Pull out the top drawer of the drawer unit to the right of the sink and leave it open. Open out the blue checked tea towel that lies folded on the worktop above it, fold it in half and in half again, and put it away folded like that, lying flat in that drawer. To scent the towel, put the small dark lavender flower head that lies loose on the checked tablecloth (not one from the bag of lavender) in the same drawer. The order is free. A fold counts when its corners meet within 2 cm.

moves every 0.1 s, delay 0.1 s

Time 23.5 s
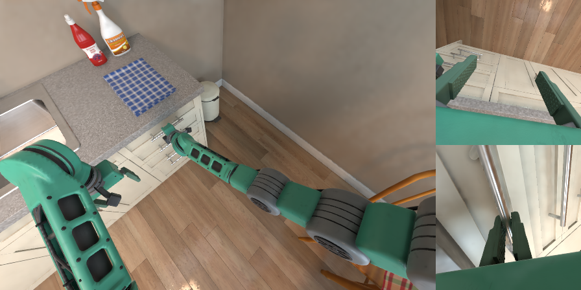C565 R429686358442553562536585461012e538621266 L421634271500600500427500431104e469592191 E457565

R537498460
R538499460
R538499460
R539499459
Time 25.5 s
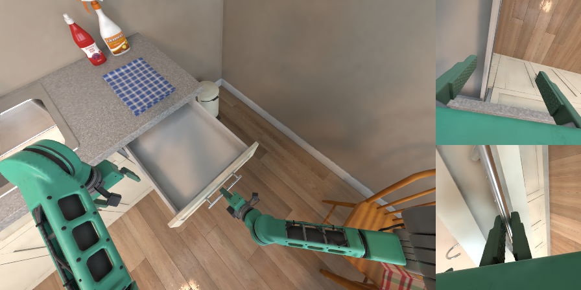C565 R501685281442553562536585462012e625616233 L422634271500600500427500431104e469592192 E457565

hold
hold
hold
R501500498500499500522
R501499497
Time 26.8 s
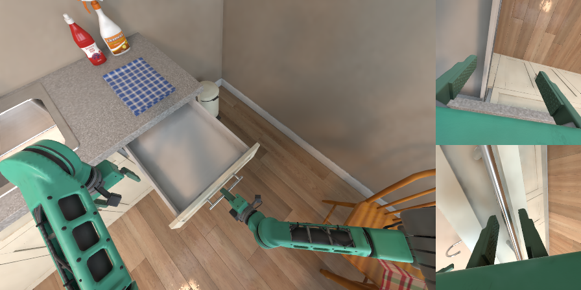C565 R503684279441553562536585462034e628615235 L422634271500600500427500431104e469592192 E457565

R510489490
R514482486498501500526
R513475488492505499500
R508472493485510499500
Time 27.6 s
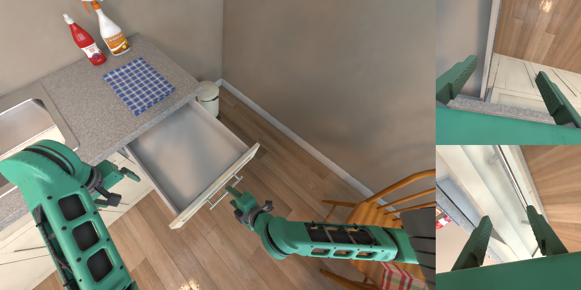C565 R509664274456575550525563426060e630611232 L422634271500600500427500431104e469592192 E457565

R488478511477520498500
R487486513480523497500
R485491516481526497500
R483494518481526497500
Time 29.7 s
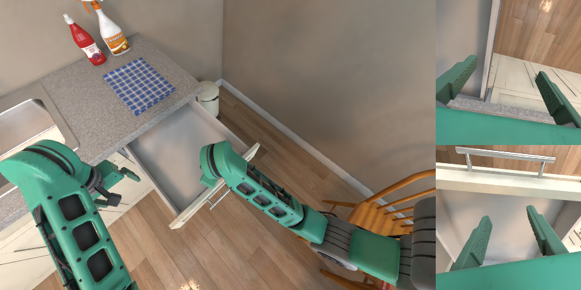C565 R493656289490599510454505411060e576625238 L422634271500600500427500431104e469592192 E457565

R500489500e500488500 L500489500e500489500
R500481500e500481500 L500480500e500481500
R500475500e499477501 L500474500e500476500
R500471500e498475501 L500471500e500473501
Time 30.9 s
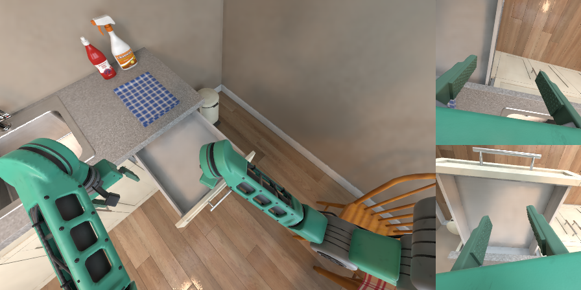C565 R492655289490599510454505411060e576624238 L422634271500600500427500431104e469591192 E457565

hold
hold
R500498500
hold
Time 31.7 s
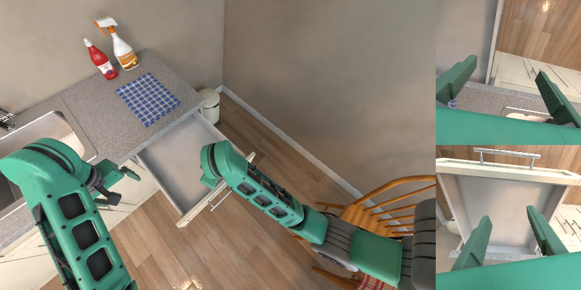C565 R495655289491599511451505413060e576624235 L423634274500600500424500435104e467591193 E459565

E600510
E620512
E622512
E606510
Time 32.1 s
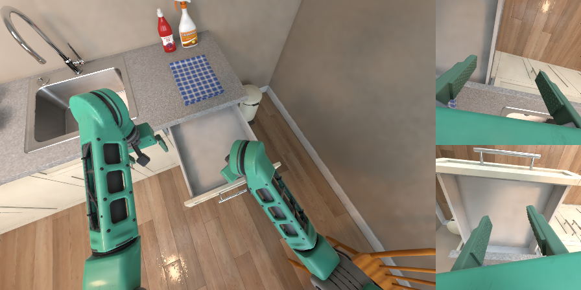C568 R519654286496599514417505444060e568624201 L448633304500600500403500475104e452591211 E485567

E573507
hold
hold
hold
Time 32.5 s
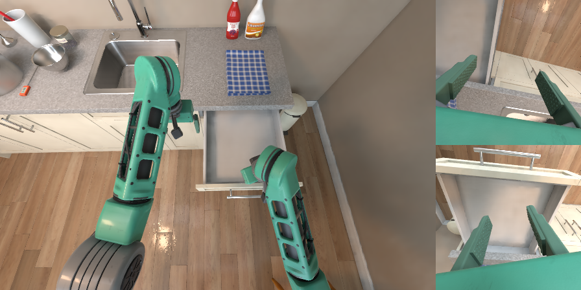C569 R531654279500599514406505466060e558623185 L467633314500600500400500499104e448590224 E500569

hold
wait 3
B503499500
B508498500
B516496500
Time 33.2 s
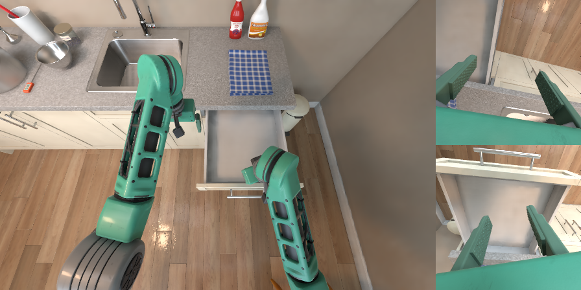C569 R532654279500599514406505466060e558623185 L467633314500600500400500500104e448590225 E500569

B524494500
B532492500
B539491501
B545489501
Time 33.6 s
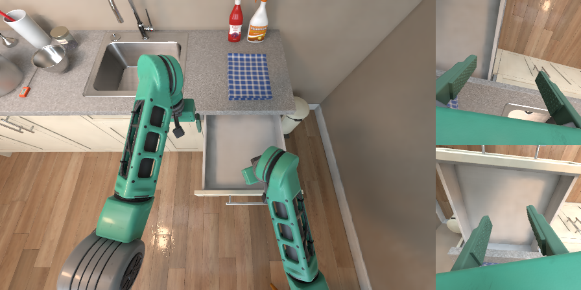C569 R532654279500599514406505466060e558623187 L467633314500600500400500500104e448590226 E500569

B551488501
B557486500
B561485500
B565484501
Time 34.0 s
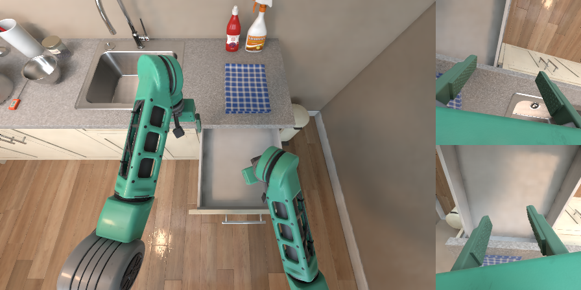C569 R532654279500599514406505466060e558623188 L467633314500600500400500500104e449590228 E500569

B568484501
B570483501
B570483500
B570483500
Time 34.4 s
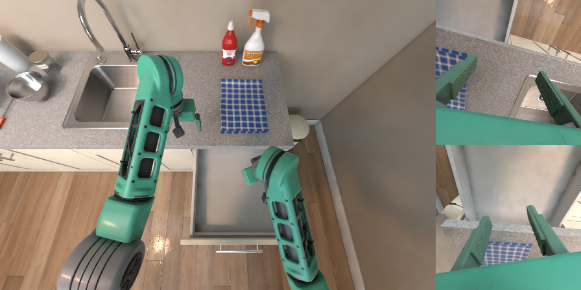C569 R532654279500599514406505466060e558623188 L467633314500600500400500500104e449590228 E500569

B570483501
B567484501
B565484501
B562485500
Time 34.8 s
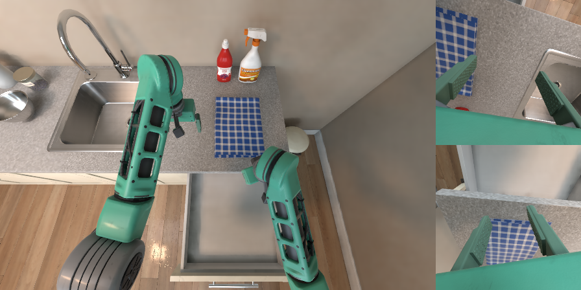C569 R532654279500599514406505466060e558623188 L467633314500600500400500500104e449590228 E500569

B557486500
B552487501
B546489501
B539491500
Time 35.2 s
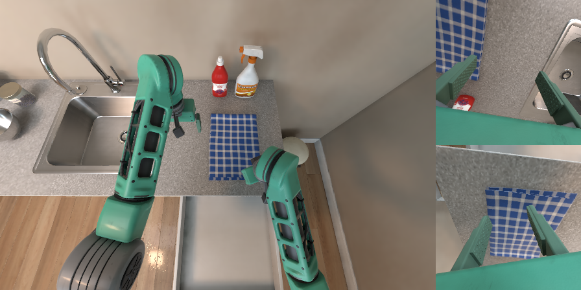C569 R532654279500599514406505466060e558623187 L467633314500600500400500500104e448590226 E500569

B532492500
L500501499 B525493500
B517496500
B510498500
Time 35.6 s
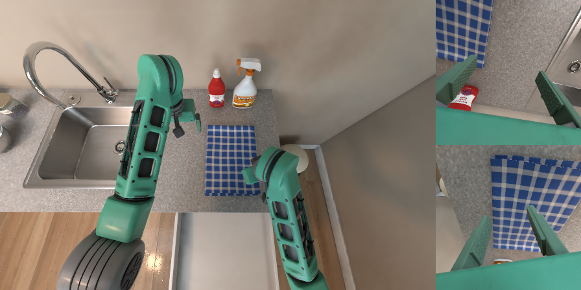C569 R532654279500599514406505466060e557623185 L468633314500600500400500500104e448590225 E500569

hold
hold
hold
hold
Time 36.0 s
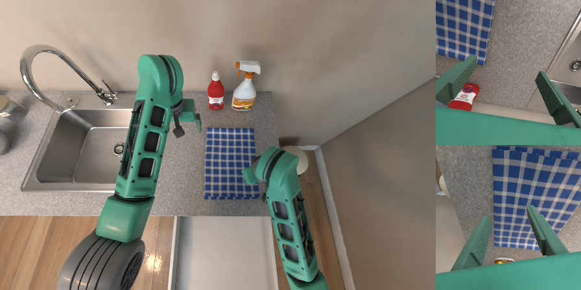C569 R532654279500599514406505466060e557623185 L467633314500600500400500500104e448590224 E500569

hold
hold
R487505496499503500470e500499500 L484507486500500500460e493514486
R473510491497506500500e500498500 L468515472500500500460e487528472
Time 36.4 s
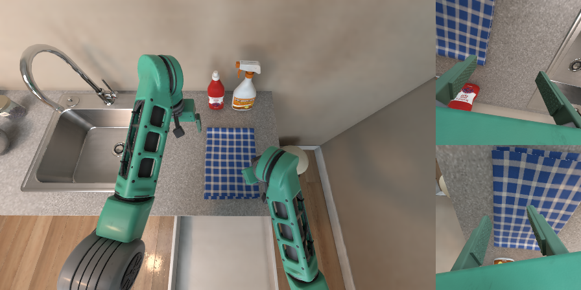C569 R531654279500599514406505467060e557623185 L467633314500600500400500500104e447592223 E500569

R464513487496507501500 L457521462500500500460
R464512488497507501500 L458519463
R466511490497507501500 L459518465
R466512489497507501500 L459519464
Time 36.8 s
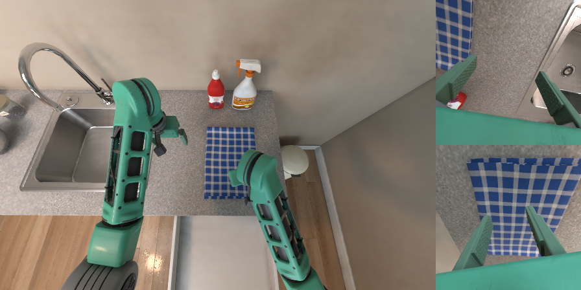C569 R518658274501600510403503476049e556623187 L451639300500600501400500500104e441601206 E500569

R466512489497508501500 L458519464
R465512489497508501500 L458519464499500500460
R465512489496507501500 L458519464499500500460
R465512489496507501500 L459519464499500501460
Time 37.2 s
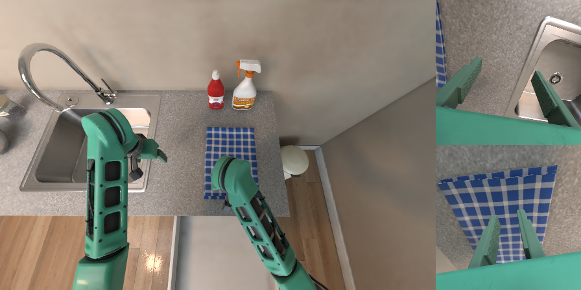C569 R504663270501600505401501487030e553624191 L434647285501600501400501500077e439604191 E500569

R466512489497507501500 L459519465499500501461
R468512490497507501500 L461518466
R479508493 L475512478
hold
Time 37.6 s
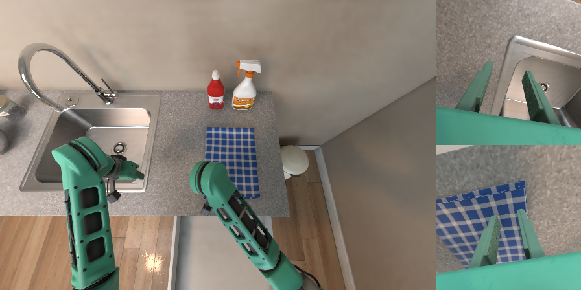C569 R491668266500600500400500496030e549625195 L418654271500600500400500500041e441606181 E500569

L500501500
L501500500500500500500
hold
hold
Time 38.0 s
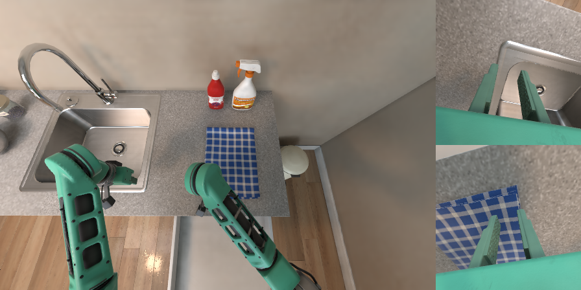C569 R490668265500600500400500496030e549625195 L417655271500600500400500500034e441606180 E500569

R502506499
R503513497500500501500
R504517495
R503516495500500501500 L500500500
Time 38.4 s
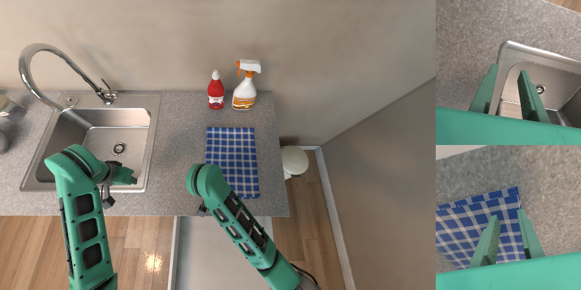C569 R491671265499600500400499496030e551627193 L417655271500600500400500500034e441606180 E500569

R502514497
R501512499
R500507500
hold
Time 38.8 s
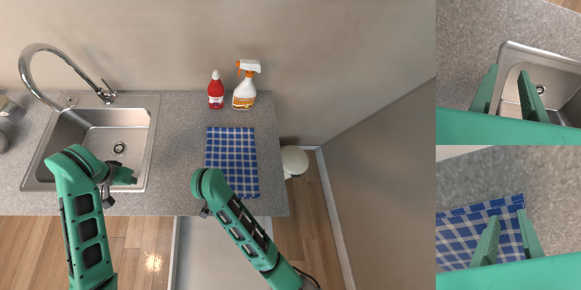C569 R491677264499600500400499497030e552628192 L417655271500600500400500500034e441606180 E500569

hold
hold
hold
R500500499
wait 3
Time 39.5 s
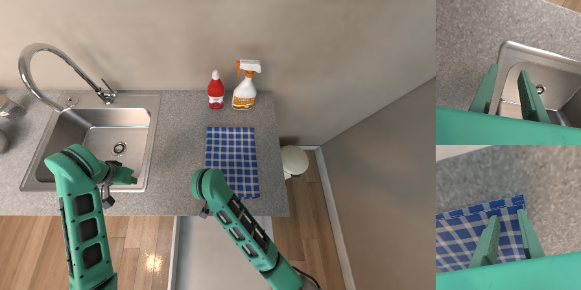C569 R491677263499600500400499497030e552628192 L417655271500600500400500500034e441606180 E500569

hold
R500501500
R500502500
R500503500
R500503500
R500503500
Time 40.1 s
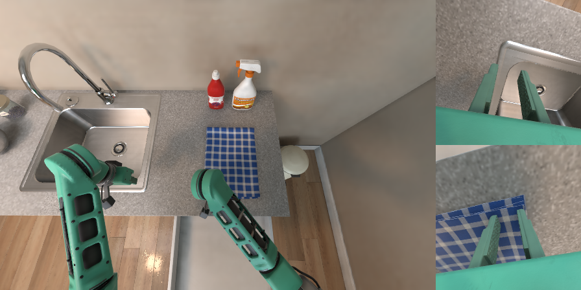C569 R491678263499600500400499497030e552628192 L417655271500600500400500500034e441606180 E500569

R500503500
R500500500
hold
hold
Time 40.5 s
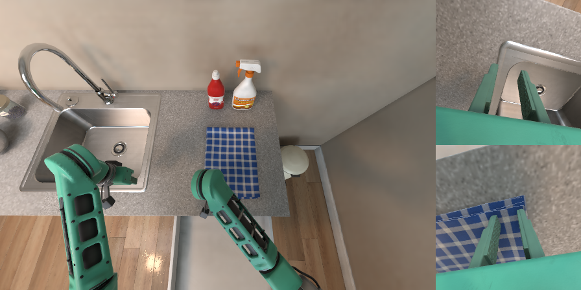C569 R491678263499600500400499497030e552628192 L417655271500600500400500500034e441606180 E500569

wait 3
R500502500
R500503500500501501500
hold
hold
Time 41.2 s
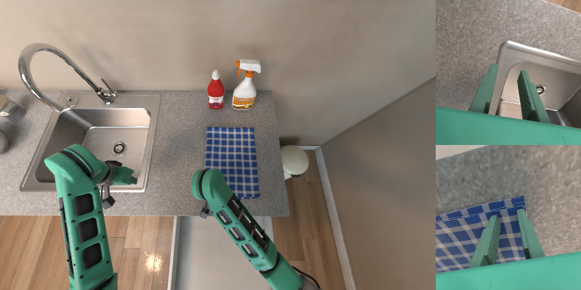C569 R491678263498600500400498497029e552628191 L417655271500600500400500500034e441606180 E500569

hold
R501503500500500500496
R502503500500500500490
R503503500500500500490
R504503500
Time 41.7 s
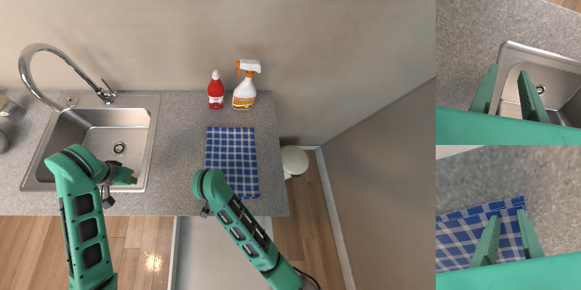C569 R492679264498600500400498497025e552628191 L417655271500600500400500500034e441606180 E500569

R503503500500500500496
R503503500500500500493
R503502500
R503502499500500500493
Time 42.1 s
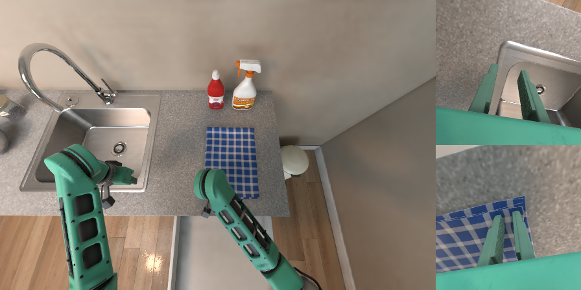C569 R493679264498600500400498497013e553629191 L417655271500600500400500500034e441606180 E500569

R504503499500500499494
R505503500
R505502500500500500495
R504503500
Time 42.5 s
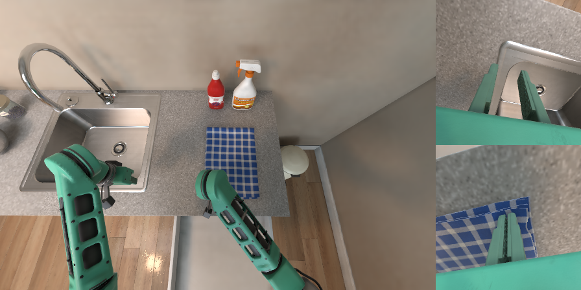C569 R494680264498600500400498497002e554629190 L417655271500600500400500500034e441606180 E500569

R503503500
hold
hold
hold
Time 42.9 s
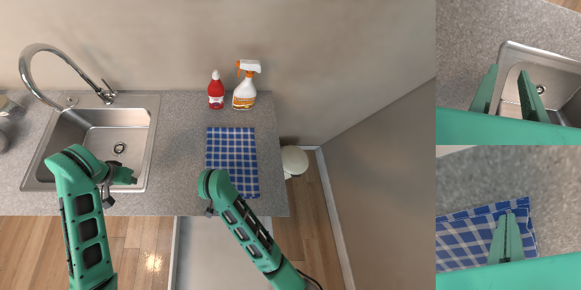C569 R495680264498600500400498497000e554629190 L417655271500600500400500500034e441606180 E500569

hold
hold
R501498499500500500530
R501495499
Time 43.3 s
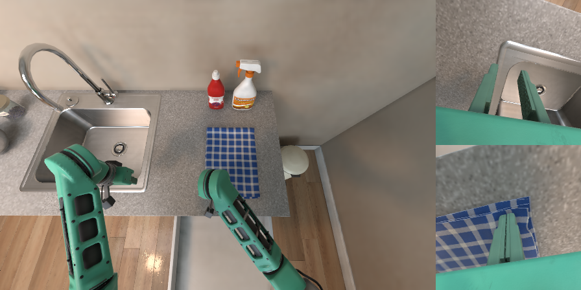C569 R495680264498600500400498497000e554629190 L417655271500600500400500500034e441606180 E500569

R500493500
R500493501
R500493501
R500494500
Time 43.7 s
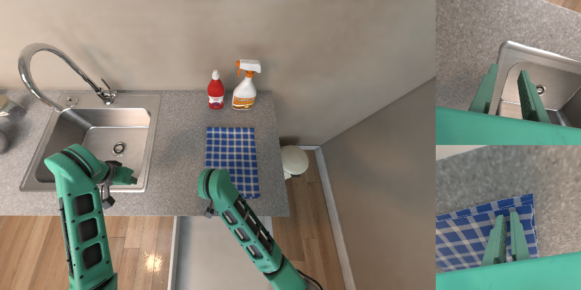C569 R495677264498600500400498497018e554628190 L417655271500600500400500500034e441606180 E500569

R500494499
R499495500
R500496500
hold
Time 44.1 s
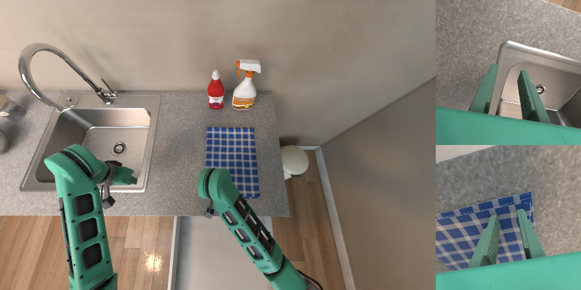C569 R495675264498600500400498497030e553628190 L417655271500600500400500500034e441606180 E500569

hold
R500501500
hold
R497503501500500500503
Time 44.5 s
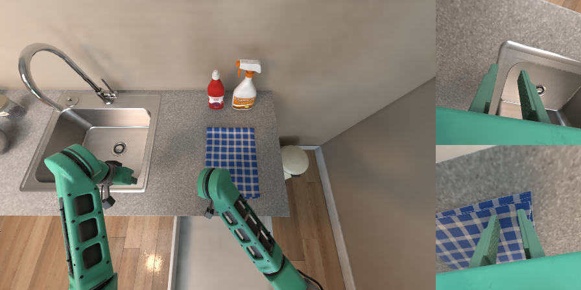C569 R495675264498600500400498497030e553628190 L417655271500600500400500500034e441606180 E500569

R493506501500500500503
R491509501500500500503
R495509501500500500503
R499508501
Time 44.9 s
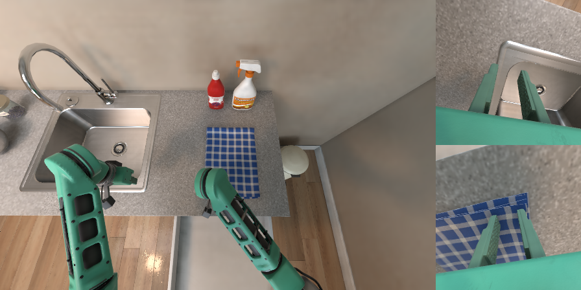C569 R492677264498600500400498497033e552628191 L417655271500600500400500500034e441606180 E500569

hold
hold
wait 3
R501503500501500500494
R502503500501500500490
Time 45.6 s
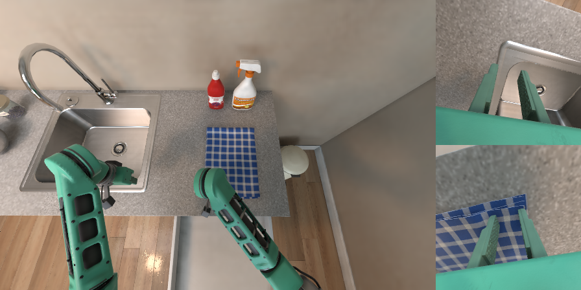C569 R492678264498600500400498497033e552629191 L417655271500600500400500500034e441606180 E500569

R503503499
R504504499500500500490
R504503499500500500490
R503503500500500500491
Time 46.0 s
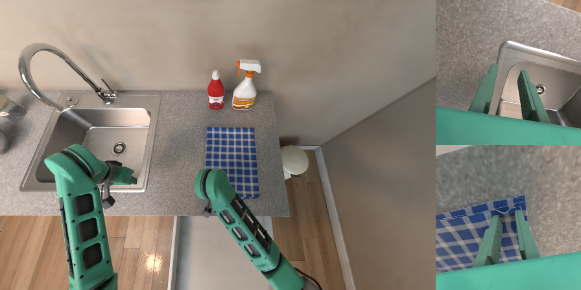C569 R493679264498600501400498497019e553629191 L417655271500600500400500500034e441606180 E500569

R503503500
R503502500499500500497
R504502499
R503502500500500500494
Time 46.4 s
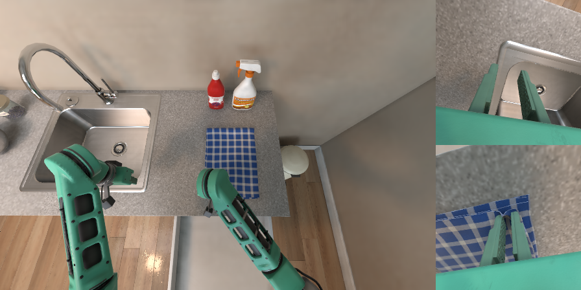C569 R494679264498600500400498497011e553629190 L417655271500600500400500500034e441606180 E500569

R504503499500500499494
R504503499
R504502500500500500500
R504503500
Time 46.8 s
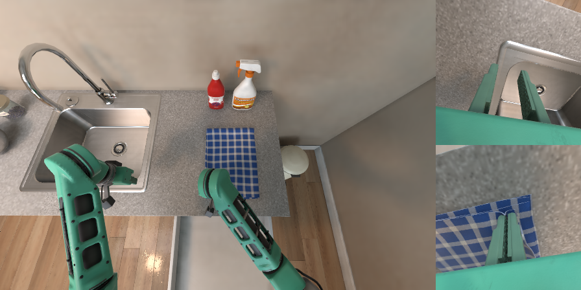C569 R495680264498600500400498497003e554629190 L417655271500600500400500500034e441606180 E500569

hold
hold
hold
R505492500 L509500497
R509481502 L517500495e501507493
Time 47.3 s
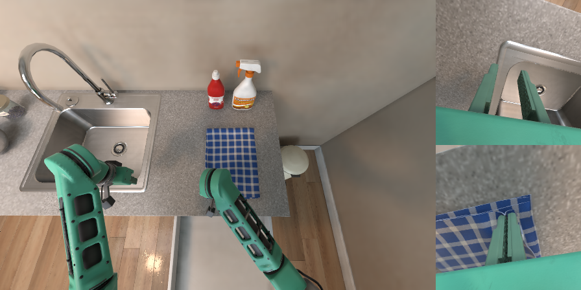C569 R496679264498600500400498497003e554629190 L417655271500600500400500500034e441606180 E500569

R513475505 L522500493e500511491
R515476509500499500500 L522499494e500512492
R520476513500493500500 L522499494e499509492
R526475517500487499500 L522500493e499510493
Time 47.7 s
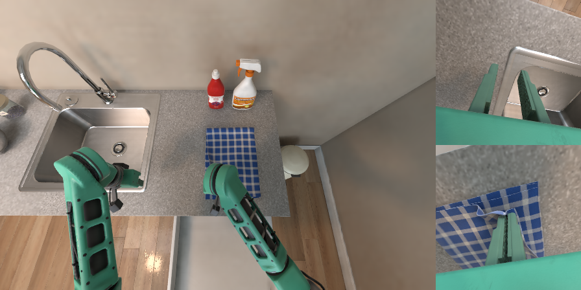C569 R501669267498600500400498496003e554626190 L426653268500600500400500500034e441610176 E500569

R532475521500484499500 L522501494
R536475523500483499500 L521501494
R538474525500482499500 L522501494e498508495
R538473525500482499500 L522502494
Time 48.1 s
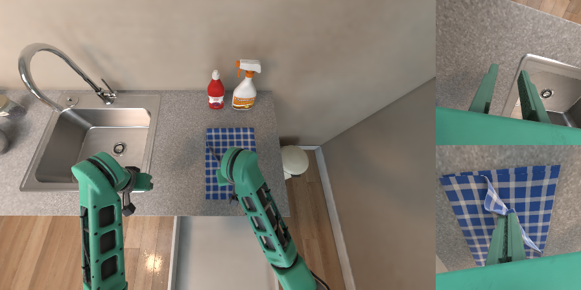C569 R515660275498600500404498474003e554622194 L435654266500600500400500500034e440613173 E500569

R538473525500482499500 L523503496
R538473525501482499500 L526504496
R537471523501482499500 L535506495
R535467522501482499500 L543509495
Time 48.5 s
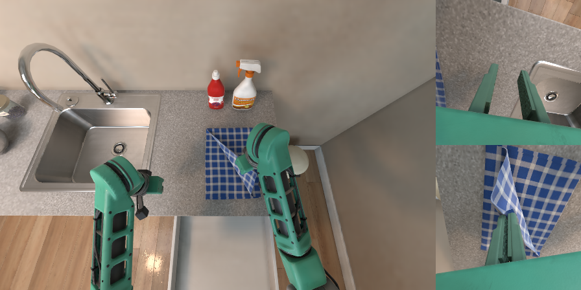C569 R530649286499600500413499450003e554615200 L445656264500600500400500500034e438616172 E500569

R532462520505484498500 L547512495
R529460519509487497500e503483504 L547513497
R526457516511489497500e503486501 L547514497
R524454514512490498500e503487500 L547514498
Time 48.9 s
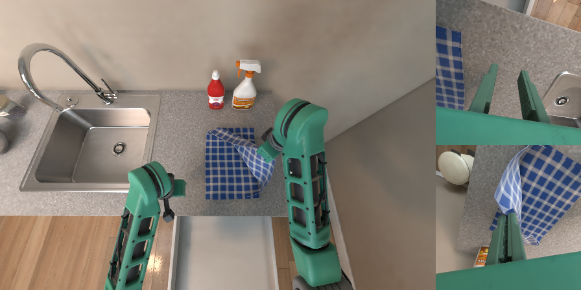C569 R543634294501600508426506433003e555607203 L464661262499600500400499500034e436619175 E500569

R522453513512490498500e503493504 L547514498e500505509
R521452513512490498500e503493507 L548514498e504505516
R521452513512490498500e503496511 L547514498e503503510
R520454512511490498500e504495511 L545513498
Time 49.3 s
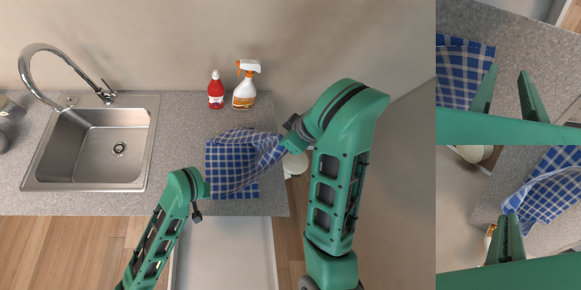C569 R551614299500597525436519426003e556604205 L483666261499600500400499500034e437621182 E500569

R513470507507494498500 L529508498
R505489503 L512503500
R500500500500500500500
hold
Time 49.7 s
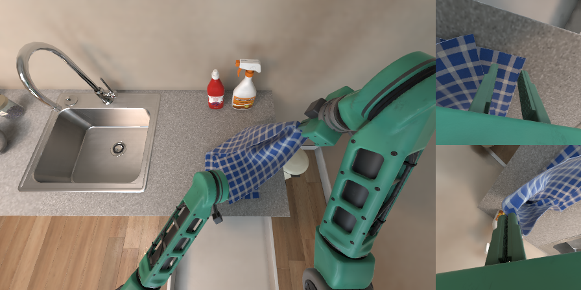C569 R556603302500595533442527423003e557602207 L493668260500600500400500500034e439621184 E500569

hold
hold
L501509501500500501500
L502517501
